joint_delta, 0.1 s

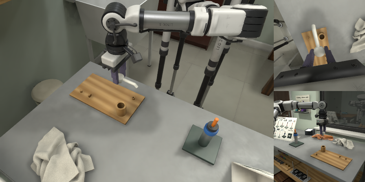R joints -53 110 83 110 70 89 26, 689 -40 201, 1 0 -100, 99 11 1, 34. Torso joints 610. Base. Camera 1050 299 678, -54 -39 -75, -59 80 1

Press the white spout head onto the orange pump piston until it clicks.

R421499473515490521556466 B500500500
